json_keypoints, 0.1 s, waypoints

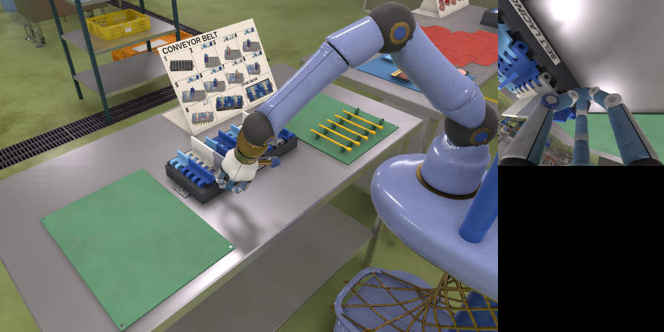R 459 416 45, 42 0 -91, -45 87 -21, 0, tips 0 -4 147, 6 4 146, -5 4 147. Base. Camera -133 914 725, 56 -54 -62, -69 -72 0
{"arm": {"points": [408.4, 415.7, 154.0, 463.7, 406.9, 47.4, 454.6, 424.2, 43.1], "thumb": [0.0, -4.4, 146.6], "index": [5.7, 4.1, 146.2], "middle": [-5.1, 4.4, 146.6]}, "base": [0.0, 0.0, 0.000]}

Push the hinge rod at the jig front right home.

{"arm": {"points": [415.6, 415.3, 154.2, 477.5, 394.3, 50.7, 455.5, 436.1, 40.4], "thumb": [0.0, 17.8, 131.8], "index": [-19.7, -11.8, 124.8], "middle": [21.2, -12.2, 124.2]}, "base": [0.0, -0.5, 0.000]}
